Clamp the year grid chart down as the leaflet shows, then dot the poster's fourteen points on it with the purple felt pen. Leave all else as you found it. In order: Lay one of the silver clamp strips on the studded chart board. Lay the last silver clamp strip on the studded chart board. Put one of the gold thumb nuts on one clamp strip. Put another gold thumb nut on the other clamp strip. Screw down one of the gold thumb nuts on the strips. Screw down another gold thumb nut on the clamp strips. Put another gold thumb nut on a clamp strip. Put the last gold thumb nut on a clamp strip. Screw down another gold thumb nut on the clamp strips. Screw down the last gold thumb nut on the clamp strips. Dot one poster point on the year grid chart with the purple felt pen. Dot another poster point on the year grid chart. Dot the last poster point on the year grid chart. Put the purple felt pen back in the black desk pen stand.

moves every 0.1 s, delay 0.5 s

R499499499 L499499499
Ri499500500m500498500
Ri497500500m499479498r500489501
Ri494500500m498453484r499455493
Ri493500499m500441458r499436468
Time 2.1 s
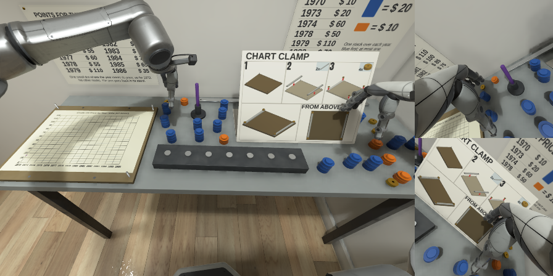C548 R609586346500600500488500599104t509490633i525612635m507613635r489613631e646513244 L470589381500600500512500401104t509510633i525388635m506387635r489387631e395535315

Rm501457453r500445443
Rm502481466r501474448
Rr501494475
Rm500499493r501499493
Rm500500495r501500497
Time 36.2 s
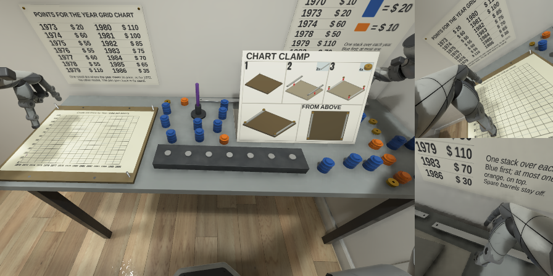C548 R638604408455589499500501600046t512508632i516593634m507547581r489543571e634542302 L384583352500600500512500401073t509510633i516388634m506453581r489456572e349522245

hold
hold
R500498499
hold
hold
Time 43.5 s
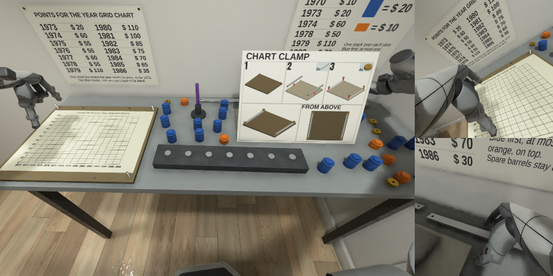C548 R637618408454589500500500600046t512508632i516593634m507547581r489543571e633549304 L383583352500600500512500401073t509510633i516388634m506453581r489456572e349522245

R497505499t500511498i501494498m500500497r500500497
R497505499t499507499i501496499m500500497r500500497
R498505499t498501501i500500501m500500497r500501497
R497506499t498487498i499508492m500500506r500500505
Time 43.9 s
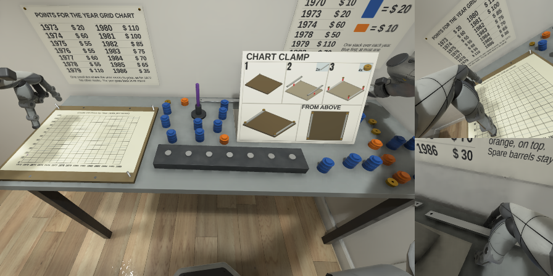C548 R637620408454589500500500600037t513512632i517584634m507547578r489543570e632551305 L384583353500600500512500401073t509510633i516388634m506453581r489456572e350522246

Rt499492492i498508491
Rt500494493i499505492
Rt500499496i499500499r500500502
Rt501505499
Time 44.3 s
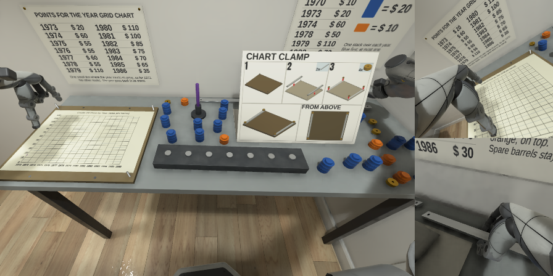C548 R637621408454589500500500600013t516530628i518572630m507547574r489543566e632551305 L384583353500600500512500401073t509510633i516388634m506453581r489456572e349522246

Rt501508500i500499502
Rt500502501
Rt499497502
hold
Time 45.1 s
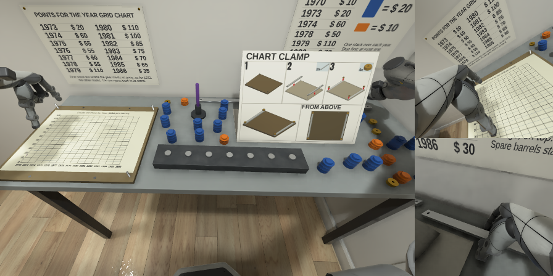C548 R636622408454589500500499600015t516530621i517577623m507547580r489543571e633551305 L384583352500600500512500401073t509510633i516388634m506453581r489456572e349522246

Rt501504500i500495500
Rt501504500i500495500
Rt501504500i499500500
Rt500499500i500499500
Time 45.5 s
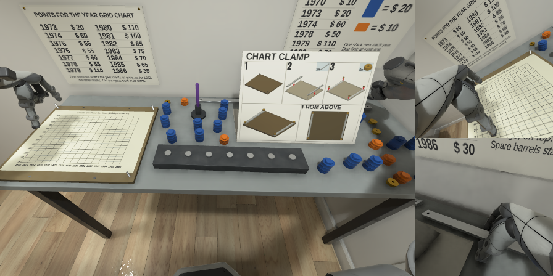C548 R636622408454589500500499600017t516528622i517575624m507547580r489543571e633551304 L384583352500600500512500401073t509510633i516388634m506453581r489456572e349522246

Rt500505498i501493497m500500499r500500499
Rt501512496i503486494m500500496r500500497
Rt501517494i503482492
Rt501511497i502489496m500500497r500500497
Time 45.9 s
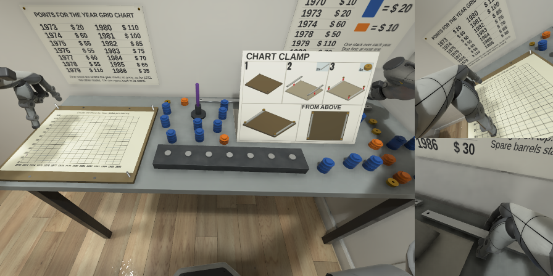C548 R636623408454589500500499600009t517533622i518570624m507547580r489543571e633551304 L384583352500600500512500401073t509510633i516388634m506453581r489456572e349522246

Rt500509498i501491497m500500497r500500497
Rt500506498i501494498m500500497r500500497
Rt500506498m500500497r500501497
Rt500506498m500500497r500501497
Rt500507498m500500497r500501497
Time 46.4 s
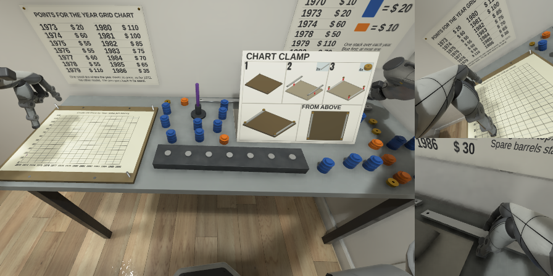C548 R636623408454589500500500600006t517535621i518567623m507547576r489543568e632552304 L384583352500600500512500401073t509510633i516388634m506453581r489456572e349522245

hold
Rt500507498m500500497r500501498
hold
hold
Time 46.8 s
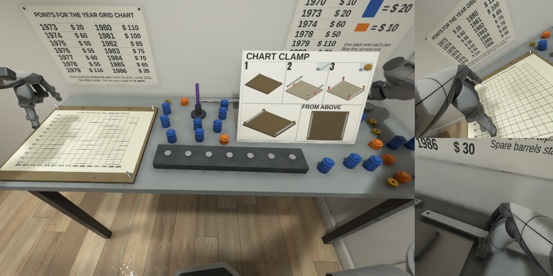C548 R636623408454589500500499600007t517535622i518568623m507547573r489544565e633551304 L384583352500600500512500401073t509510633i516388634m506453581r489456572e349522246

R499493499t500507498m500501499r500501499
R500484499
R502471501t500508498i501493497r500501499
R504461502t501509497i502491496
R504455502t501511496i502489495
R504455502t501513495i502487494e496481505
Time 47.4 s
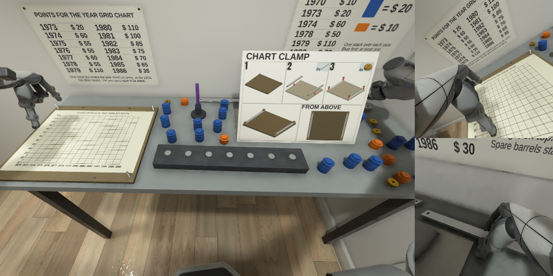C548 R636623408454589500500499600007t517535622i518568623m507547569r489545561e633551304 L384583352500600500512500401073t509510633i516388634m506453581r489456572e349522246

R503465501t501514495i502486493
R502477501t501516495i503485493
R500489500t501516494
Rt502517494i503484493
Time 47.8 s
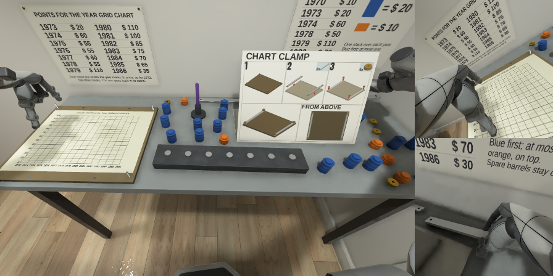C548 R637613409454589501500499600007t517535622i518568623m507548568r489546560e633547303 L383583352500600500512500401073t509510633i516388634m506453581r489456572e349522245

Rt502517494
Rt502517494
Rt502517494
Rt502516494
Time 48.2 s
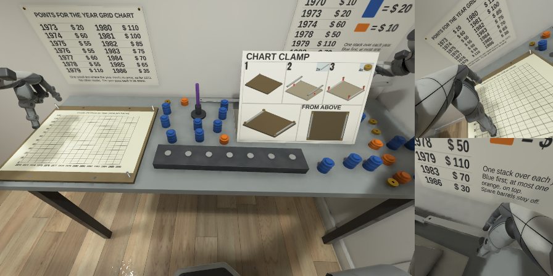C548 R638599410454589500500499600007t517535622i518568623m507548568r489546560e633540304 L384583352500600500512500401073t509510633i516388634m506453581r489456572e349522246

Rt502516494
Rt502517494
Rt502517494
Rt502517494
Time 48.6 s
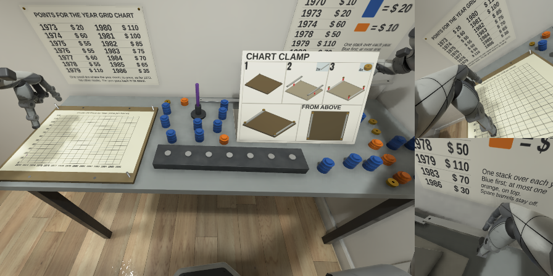C548 R638598410454589500500499600006t517535622i518568623m507548568r489546560e633540304 L383583352500600500512500401073t509510633i516388634m506453581r489456572e349522245

Rt502516494
Rt502516494
Rt502516494
Rt502517494
Rt502517494
Rt502517494
Rt502516494
Rt502516493
Rt502516493
Rt502517494
Rt502516494
Rt502516494
Rt502516494
Rt502517494
Rt502517494
Rt502517494
Rt502517493
Rt502517493
Rt502517493
Rt502517494
Rt502517494
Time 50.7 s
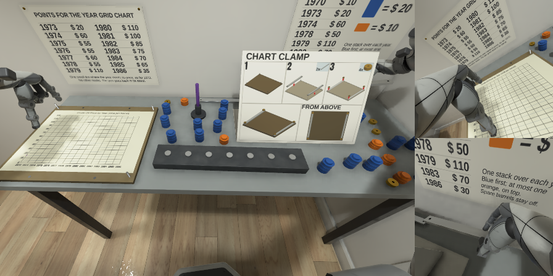C548 R638598410454589500500499600006t517536622i518568623m507548568r489546560e633540304 L383583352500600500512500401073t509510633i516388634m506453581r489456572e349522245

Rt502517494
Rt502517493
Rt502517493
Rt502517493
Rt502517494
Rt502517494
Rt502517493
Rt502517493
Rt502517493
Rt502517493
Rt502517493
Rt502517493
Rt502517493
Rt502517493
Rt502517493
Rt502517493
Rt502517493
Rt502517493
Rt502517493
Rt502517493
Rt502517493
Rt502517493
Rt502517493
Rt502517493
Rt502517493
Rt502517493
Rt502517493
Rt502517493
Rt502517493
Rt502517493
Rt502517493
Rt502517493i503484493
Rt502517493
Rt502517493
Rt502517493
Rt502517493
Rt502517493
Rt502517493
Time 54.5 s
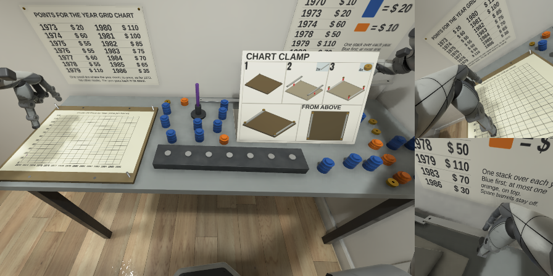C548 R638598410454589500500499600006t517536622i518568623m507548568r489546560e633540304 L383583352500600500512500401073t509510633i516388634m506453581r489456572e349522245

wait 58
Rt505517493i502485494
hold
hold
hold
hold
hold
Rt505517493
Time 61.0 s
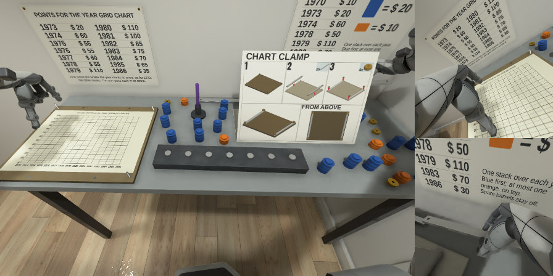C548 R638598410454589500500499600006t517536622i519568624m507548568r489547560e633540304 L383583352500600500512500401073t509510633i516388634m506453581r489456572e349522245

Rt505517493
Rt505517493
Rt505517493
Rt505517493
Rt505517493
Rt505517493
Rt505517493
Rt505517493
Rt505517493
Rt505517493
Rt505517493
Rt505517493
R500495498t505517493 Lt501496501i500508502
R500488498501500500500t505517493 Lt501492501i500511502
R501477498502500500500t505517493 Lt502490501i500513501
R502463498504500501500t505517493 Lt502489500i500511500
R503451498505500501500t505517493 Lt502491500i500510497
R502445498505500501500t505517493 Lt502491497i500510493
R502444498505499502500t505517493e496482499 Lt502491494i500510490
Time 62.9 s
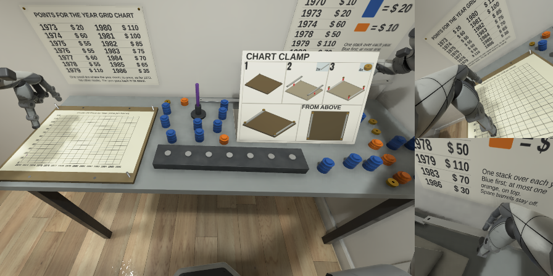C548 R638598410454589500500500600006t517536622i519568624m507548568r489547560e633540304 L383583352500600500512500401072t509509633i516389634m506453581r489456572e349522245

R501445497505499502500t505517493e495480501 Lt502490491i500509491
R501444497504500502500t505517493 Lt503490490i501509494
R500443496504500502500t505517493 Lt502490494i500504498
R497447491504499502500t505517493 Lt501492497i500503500
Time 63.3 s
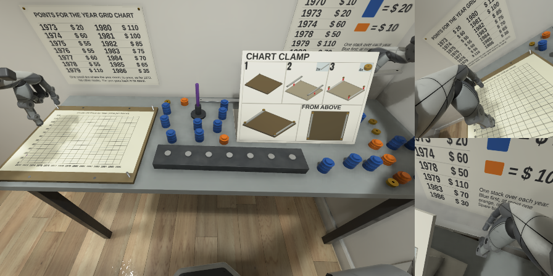C548 R639584410454588505500495600006t517536622i519568624m507548568r489547560e634535300 L383583352500600500512500401050t511496634i516406635m506453581r489456572e349522245

R491456480503498502500t505517493 Lt500500502i500502499
R486466468501497501500t505517493 Lt499496502i501510497m500500498r500500498
R481480458500495501500t505517493 Lt499505501i500502500m501500500r500500499
R477491452498494502500t505517493 Lt500500498
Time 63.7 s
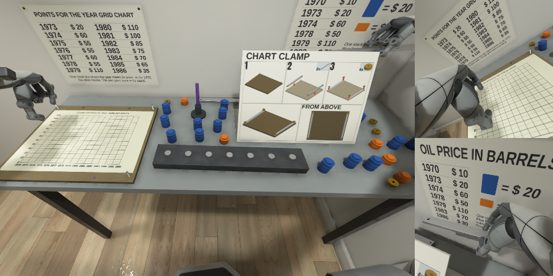C548 R640561410451587511500488599006t517536622i519568624m507548568r489547560e634526299 L384583352500600500512500401031t514484625i517419624m506453581r489456572e349522245

R476496450497494502500t505517493 Lt500500498m500500501r500500501
R476496451497494502500t505517493
R476496452497494502500t505517493 Lt501496499
R478497456497494501500t506517493
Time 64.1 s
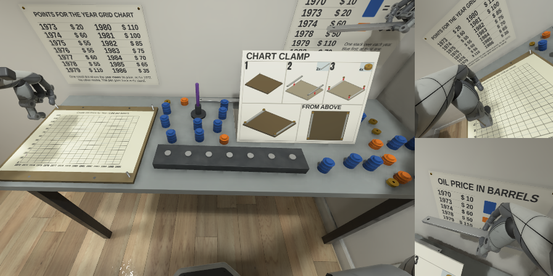C548 R637542402449585513498484599006t517536622i519568624m507548568r489547560e637520290 L384583352500600500512500401024t515479624i517424623m506453580r489456571e349522245

R483497467498496501500t506517493
R489498479499497501500t506517493
R495498491499498501500t506517493
R499499497t506517493
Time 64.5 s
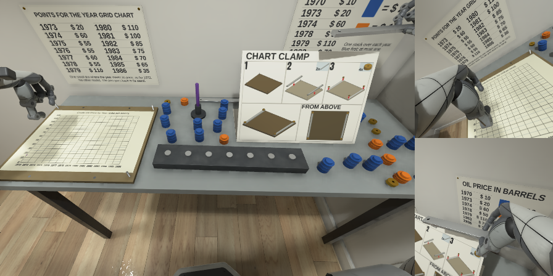C548 R628540382447585507490486599006t517536622i519568624m507548568r489547560e645518269 L383583352500600500512500401024t515478623i517423624m507453580r489456571e349522246

Rt506517493
Rt506517493
Rt506517493i502484493
Rt506517493
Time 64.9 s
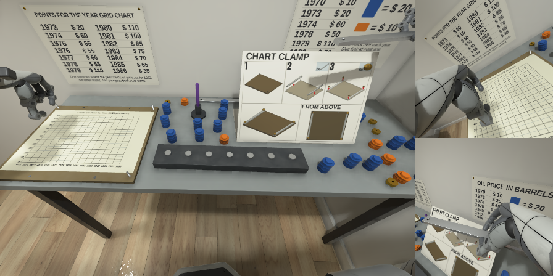C548 R621539368446584502485488598006t517536622i519568624m507548568r489547560e647517257 L383583353500600500512500401021t515475622i517423624m506453580r489456571e349522246

Rt506517493
Rt506517493i503485493 L500499498
Rt506517493
Rt506517493
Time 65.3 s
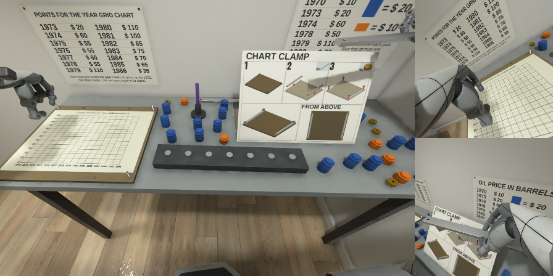C548 R621539367446584501484489598006t517536622i519568624m507548568r489547560e647516257 L383583353500600500512500401021t515475622i517423624m506453580r489456571e349522246

Rt506517493 L499499499
R499498499t506517493
Rt506517493 B499505501
Rt506517493 B497515505
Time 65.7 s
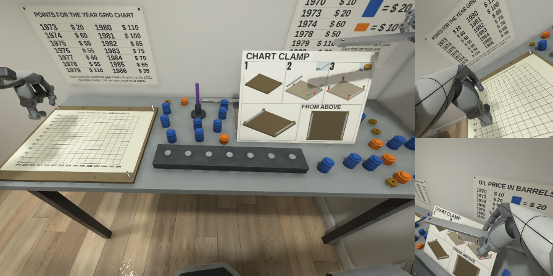C548 R621539368446584501484489598006t517536622i518568624m507548568r489547560e647517257 L384583352500600500512500401021t515475622i517423624m506453580r489456571e349522246

Rt506517493 B494528509
Rt506517493 B491541512
Rt506517493 B489551515
Rt506517493 B487558518
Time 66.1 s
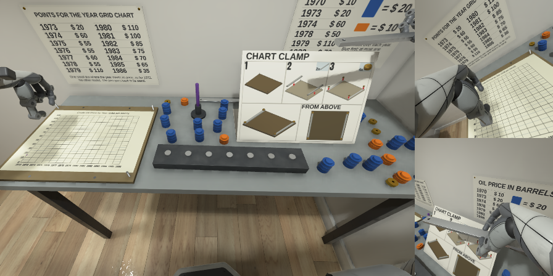C548 R620539368446584501484489598006t517536622i519568624m507548568r489547560e647517257 L383583352500600500512500401021t515475622i517423624m506453580r489456571e349522246

Rt506517493 B486561519
Rt506517493 B486561518
Rt506517493 B487557518
Rt506517493 B489550516
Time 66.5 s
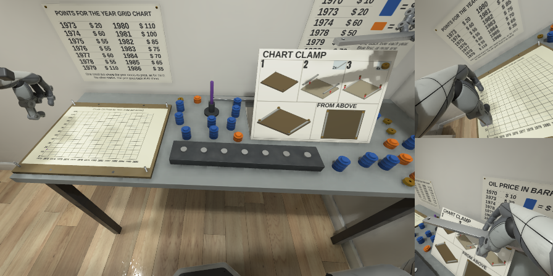C548 R620539367446584501484489598006t517536622i519568624m507548568r489547560e649516257 L383583352500600500512500401021t515475622i517423624m506453580r489456571e351522247

Rt506517493 B491541513
Rt506517493 B493529509
Rt506517493 B497515505
Rt506517493
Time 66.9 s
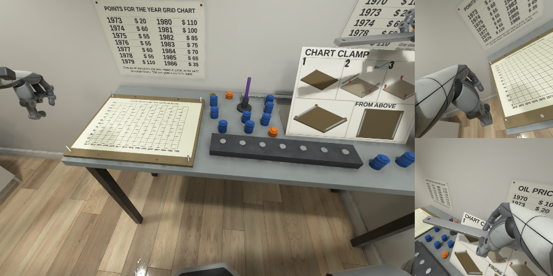C548 R621539368446584501484489598006t517536622i519568624m507548568r489547560e650516257 L384583352500600500512500401021t515475622i517423624m506453580r489456571e353522248

Rt506517493
Rt506517493
Rt506517493
Rt506517493
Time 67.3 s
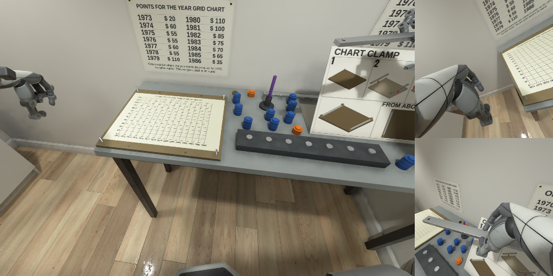C548 R621538368446584501484489598006t517536622i519568624m507548568r489547560e649517257 L384583353501600500512500401021t515475622i517423624m506453580r489456571e352522247

Rt506517493
Rt506517493
Rt506517493
Rt506517493
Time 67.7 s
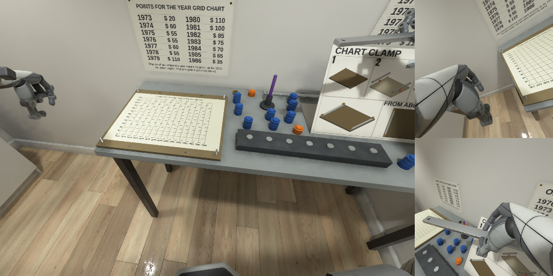C548 R620539368446584501484489598006t517536622i519568624m507548568r489547560e646517257 L383583352500600500512500401021t515475622i517423624m506453580r489456571e349522246

Rt506517493
R497498499500499500500t506517493
R490500500500497500500t506517493
R480502503500493500500t506517493
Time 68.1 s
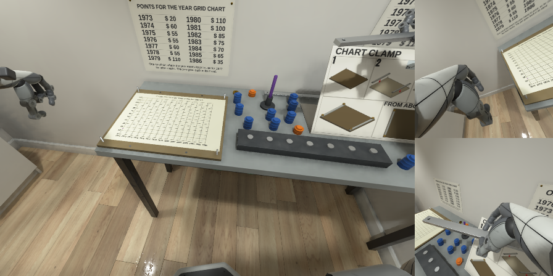C548 R620539368446584501484489598006t517536622i519568624m507548568r489547560e647517257 L384583352500600500512500401021t515475622i517423624m506453580r489456571e349522246

R465505505499488499500t506517493
R453507508498484499500t506517493
R446508509498482499500t506517493
R445508509499481499500t506517493
R445508508499481500500t506517493
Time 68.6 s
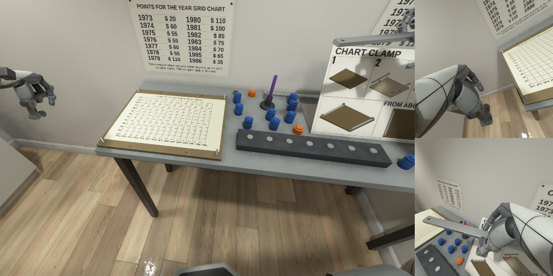C548 R619539368446584500482489598006t517536622i519568624m507548568r489547560e647517258 L384583352500600500512500401021t515475622i517423624m506453580r489456571e349522246

R444507508499482500500t506517493
R444508509499482500500t506517493e481503546
R445508509499481499500t506517493
R445508509498481499500t506517493
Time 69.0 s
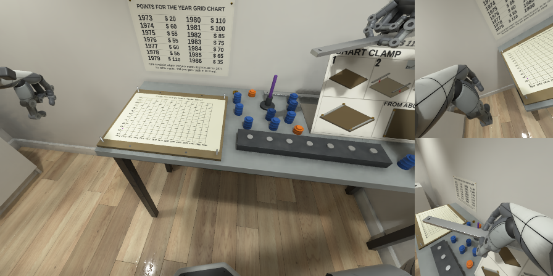C548 R601543371449585486462492592006t517536622i519568624m507548568r489547560e645518269 L384583352500600500512500401021t515475622i517423624m506453580r489456571e349522246

R444509508498482500500t506517493
R444509508499482500500t506517493e466507547
R444509508499482500500t506517493e460506548
R444508508499482499500t506517493e455508547
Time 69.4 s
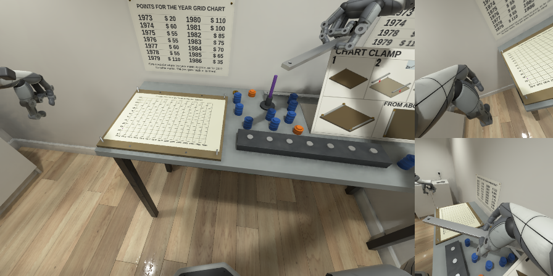C548 R578547374455585471438494578006t517536622i519568624m507548568r489547560e639520287 L384583352500600500512500401021t515475622i517423624m506453580r489456571e349522246

R444508508499481499500t506517493e449509546
R444509508499482499500t506517493e444510544
R446512507499482500500t506517493e441510539
R451521506499484500500t506517493e442513534
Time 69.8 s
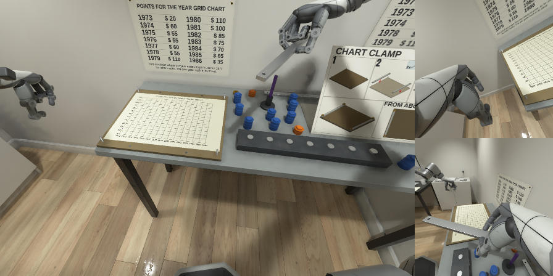C548 R554551377467584458419497558006t517536622i519568624m507548568r489547560e627523306 L384583352500600500512500401021t515475622i517423624m506453580r489456571e349522245

R460531505499487499500t506517493
R476543502500492499500t506517493
R491550500500496500500t506517493
R500554499t506517493e496528505
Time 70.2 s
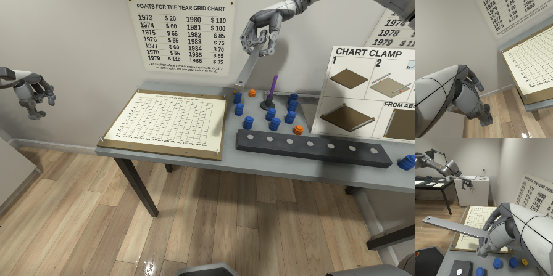C548 R531555381481584449406499534006t517536622i519568624m507548568r489547560e606526325 L384583352500600500512500401021t515475622i517423624m506453580r489456571e350522245

R502554499t506517493e498526503
R501553499t506517493e497528503
R501549499t507517493e497529502
R501537499t507517493e496521501
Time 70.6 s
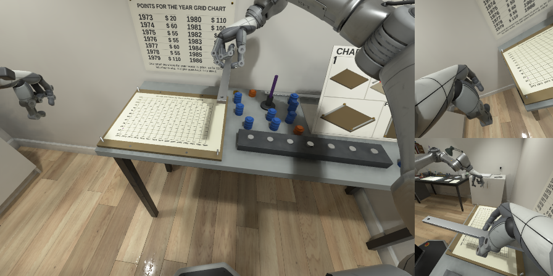C548 R515569383492583445401500514006t517536622i519568624m507548568r489547560e588533335 L384583352500600500512500401021t515475622i517423624m506453580r489456571e350522245

R501523499t507517493
R501510499t507517493
R501502498t507517493
Rt507517493
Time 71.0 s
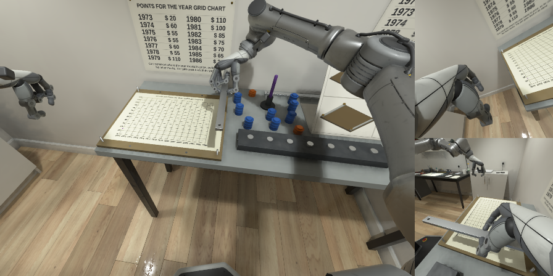C548 R514592383493583444401500513006t517536622i519568624m507548568r489547560e587545336 L384583352500600500512500401021t515475622i517423624m506453580r489456571e350522245

Rt507517493
Rt507517493
Rt507517493
Rt507517493
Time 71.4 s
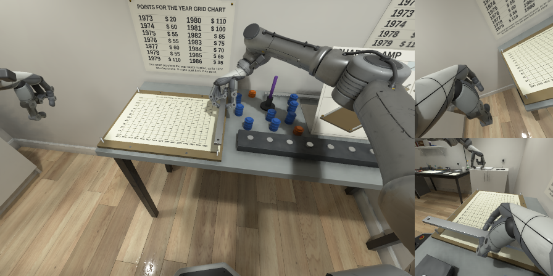C548 R514605383493583444401500513006t517536622i519568624m507548568r489547560e587552336 L384583352500600500512500401021t515475622i517423624m506453580r489456571e350522245

Rt507517493
Rt507517493
Rt507517493
Rt507517493
Rt507517493
Rt507517493
Rt507517493
Rt507517493
R502499499t507517493
Rt507517493
Rt507517493
Rt507517493
Rt507517493
R500503499501500500500t507517493
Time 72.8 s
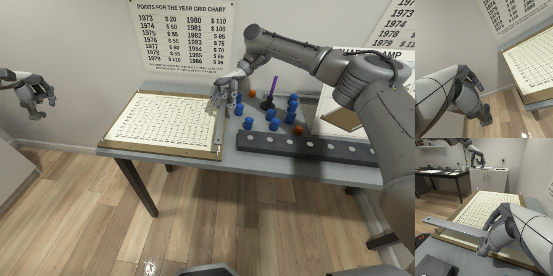C548 R514605383493583445401500513006t517536622i519568624m507548568r489547560e587552336 L384583352500600500512500401021t515475622i517423624m506453580r489456571e350522245

R500509498503500500500t507517493
R500513498504500500500t507517493
R501514498503500500500t507517493
R500510498t507517493
R500506499501500500500t507517493
R501502500t507517493
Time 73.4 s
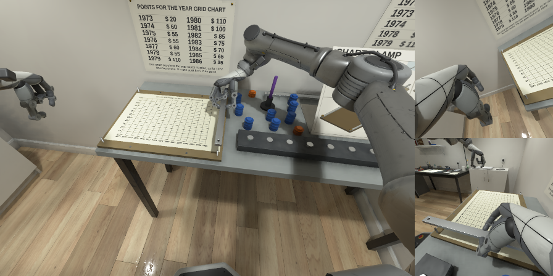C548 R514606383493584445401500513006t517536622i519568624m507548568r489547560e587552336 L384583352500600500512500401021t515475622i517423624m506453580r489456571e350522245

R501501500t507517493
Rt507517493
R500499499t507517493
R500499498t507517493
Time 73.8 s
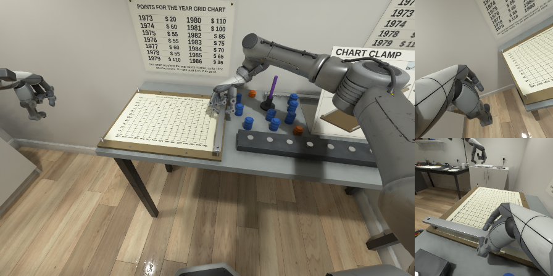C548 R514612383493585448401500513006t517536622i519568624m507548568r489547560e588555336 L384583352500600500512500401021t515475622i517423624m506453580r489456571e350522245

R501500497t507517493
R503500497t507517493
R503500499t507517493
R502501500499500500500t507517493
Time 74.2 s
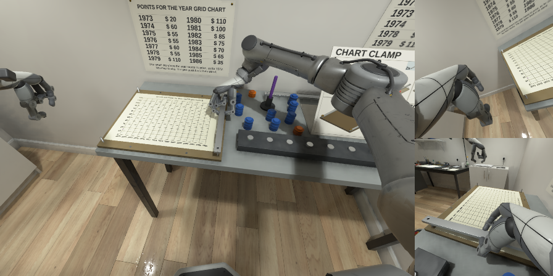C548 R514613383493586449401500513006t517536622i519568624m507548568r489547560e588556336 L384583352500600500512500401021t515475622i517423624m506453580r489456571e350522245

R500503501t507517493
R499504500499500500500t507517493
R500503499499500500500t507517493
R500502499t507517493
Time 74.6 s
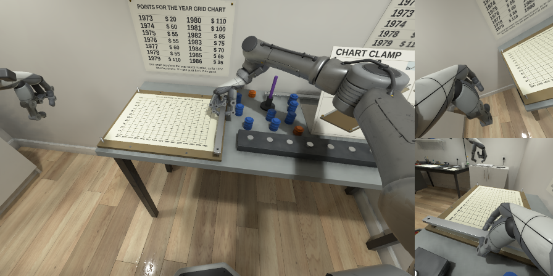C548 R514613383493586449401500513006t517536622i519568624m507548568r489547560e589556335 L384583352500600500512500401021t515475622i517423624m506453580r489456571e350522245

R499501499499499500500t507517493
R499501499t507517493
R500500499t507517493
R502500498500501501500t507517493
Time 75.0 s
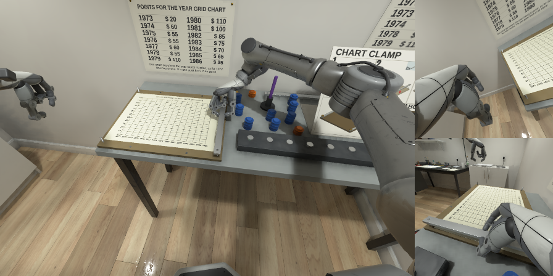C548 R514615383493585447401500513006t517536622i519568624m507548568r489547560e587557336 L384583352500600500512500401021t515475622i517423624m506453580r489456571e350522245

R503500498500502501500t507517493
R502502499499501500500t507517493
R500502499t507517493
R499502499499499500500t507517493e491500503
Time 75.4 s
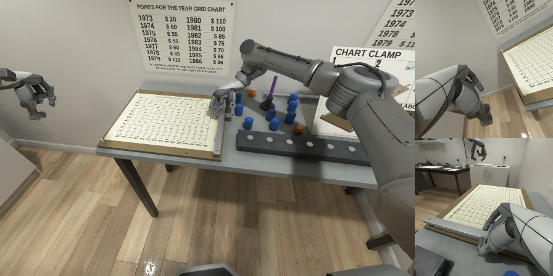C548 R514616383494584446401501513006t517535622i519568624m507548568r489547560e586558336 L384583352500600500512500401021t515475622i517423624m506453580r489456571e350522245

Rt507517493
Rt508517493
Rt508517493
Rt508517493
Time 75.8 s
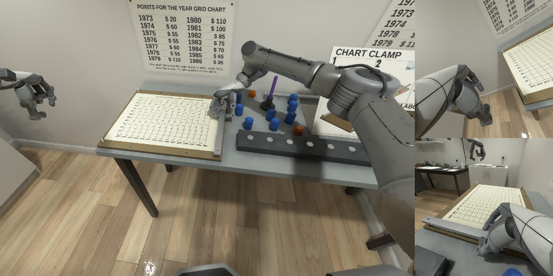C548 R514617383493584446401500514006t517536622i519568624m507548568r489547560e587559336 L384583352500600500512500401021t515475622i517423624m506453580r489456571e350522245

Rt508517493
Rt508517493
Rt508517493
Rt508517493
